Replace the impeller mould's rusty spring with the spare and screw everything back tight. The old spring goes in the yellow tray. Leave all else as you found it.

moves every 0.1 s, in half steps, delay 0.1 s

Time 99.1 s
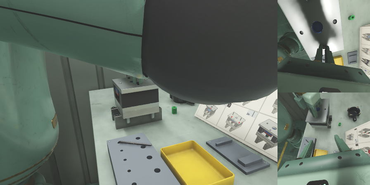C516 R532511357458570557581500559069e511495272 L498531388500600500599500483009e464501447

L498498499500414500500e501476511
L498498499500400500500
L498498499500396500500
L498498499500394500500
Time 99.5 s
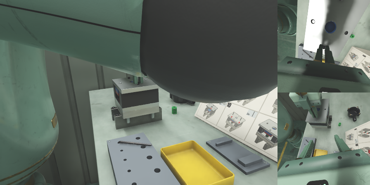C516 R531511357458570557581500559069e511495272 L498531388500600500583500555009e464494450

L498498499500392500500e503464511
L496498499500394500500
L496498499500396500500
L496498499499394502500
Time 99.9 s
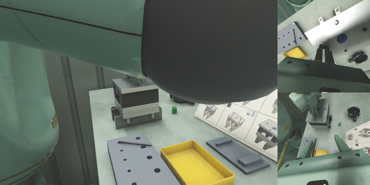C516 R532511357458570557581500559069e511495272 L498531388501600500527500596009e464488452

L496498499499394502500
L496498499500396500500e504466501
L496498499502396501500
L496498499499394502500
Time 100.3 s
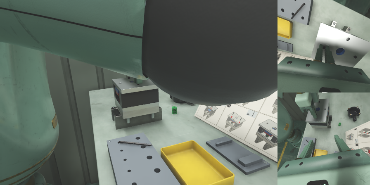C516 R532511357458570557581500559069e511495272 L498530388501600500449500586009e465479453

L497498497499394502500
L497500497500396500500
L497500497500396500500
L499500497499396502500e499470496
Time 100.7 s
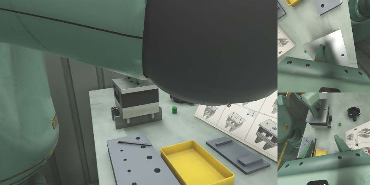C516 R531511357458570557581500559069e511496272 L498530388501600500403501523009e465471453

L499500497499394502500
L499500497500394500500
L499500497500394500500
L499500497500396500500
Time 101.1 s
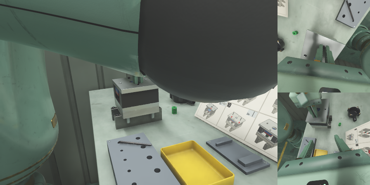C516 R531511357458570557581500559069e511495272 L498530388500600500422500437009e465461451

L499500497500396500500
L499500497498396499500
L500500500498394499500
L500500500500394500500
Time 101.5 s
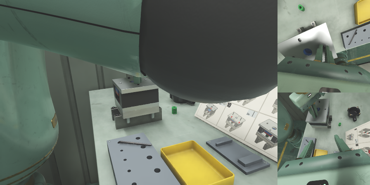C516 R531511357458570557581500559069e511495272 L498530388500600500481500402009e464455449

L501500498500394500500
L501500498500396500500
L501500498500396500500
L498500499500406500500
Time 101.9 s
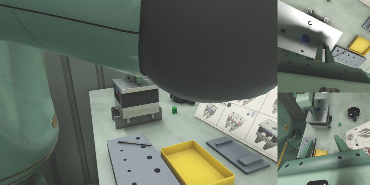C516 R531511357458570557581500559069e511495272 L498530388500600500565500424009e463444444

L498500499500428500500
L500500500500454500500
hold
hold
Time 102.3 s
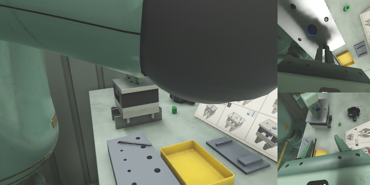C516 R531511357458570557581500559069e511495272 L498530388500600500589500453009e463440442

hold
L498500499500500500514
L498500499500500500507
hold
hold
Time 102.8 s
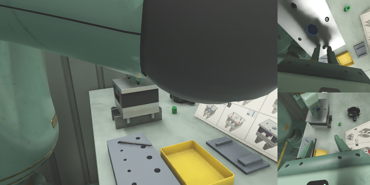C516 R532511357458570557581500559069e511495272 L498531388500600500589500454019e463440442

L500498500500512500500
L500498500500534500500
L500500500501560498500
L498500499500586500500
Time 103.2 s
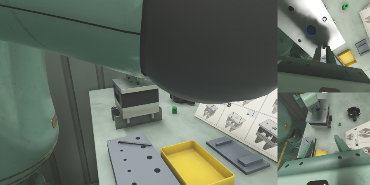C516 R532511357458570557581500559069e511495272 L498530388500600500582500443016e463442442

L498498499500600500500
L500500500500604500500
L498500499500606500500
L498500499500606500500
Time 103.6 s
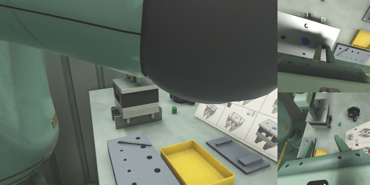C516 R532511357458570557581500559069e511495272 L498530388500600500515500401016e464452448

L498500499500606500500
L498500499500604500500
L498498499501604498500
L498498499501606498500
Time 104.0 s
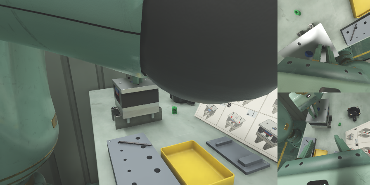C516 R532511357458570557581500559069e511495272 L498530388500600500447499415016e464458450

L500500500500604500500e504542508
L500500500500604500500
L500500500500606500500
L498500499500606500500
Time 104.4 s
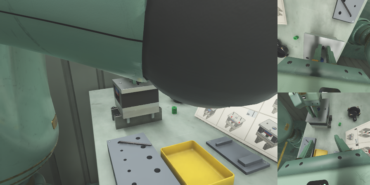C516 R532511357458570557581500559069e511496272 L498530388500600500402500479016e465466452

L498500499501604498500
L500500500501604498500
L500500500500606500500
L498500499500606500500
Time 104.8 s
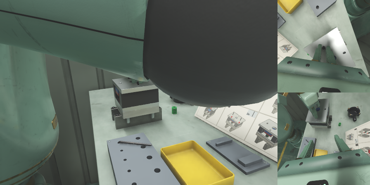C516 R532511357458570557581500559069e511496272 L498530388500600500417500556016e465474453

L498500499501604498500e499542496
L498500499501604498500
L498500499500606500500
L498500499500606500500
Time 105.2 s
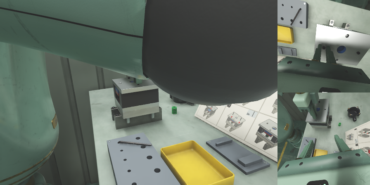C516 R532511357458570557581500559069e511495272 L497530388500600500483500598016e465482452

L501500498500604500500
L500500500500604500500e499540489
L498498499500606500500
L498498499501606498500
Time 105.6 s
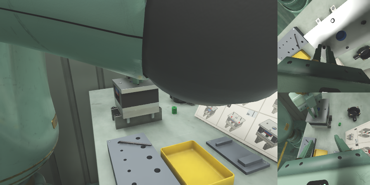C516 R532511357458570557581500559069e511496272 L498530388500600500559500581016e465490451

L500500500501606498500
L499500502500604500500e495538484
L499500502500592500500
L498500499500572500500
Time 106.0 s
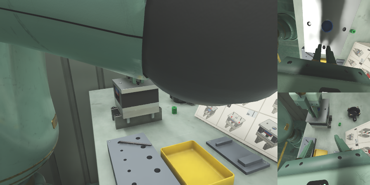C516 R532511357458570557581500559069e511495272 L498530388500600500599500513016e464498448

L498500499502546501500
hold
L500500500500504500500
hold
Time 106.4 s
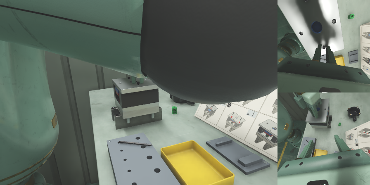C516 R532511357458570557581500559069e511495272 L498530388500600500597500476016e463501446

hold
L498498499500498500484
hold
hold
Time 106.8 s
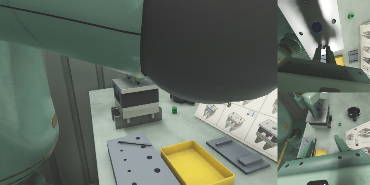C516 R532511357458570557581500559069e511495272 L498530388500600500597500476009e463501446

hold
L498498499500488500500
L498498499500468500500
L498498499500440500500
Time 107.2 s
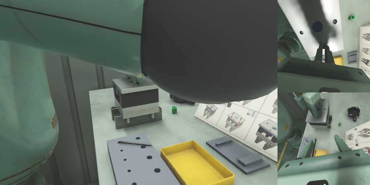C516 R532511357458570557581500559069e511495272 L498530388500600500599500488009e464500447

L498498499500414500500e503476511
L498498499502400501500
L498498499502396501500
L498498499500394500500e502464513
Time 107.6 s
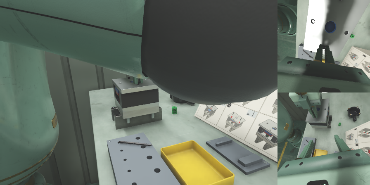C516 R532511357458570557581500559069e511495272 L498530388500600500588500547009e464496449

L498498499500394500500
L498498499500394500500
L498498499500394500500
L498498499500394500500e503466505
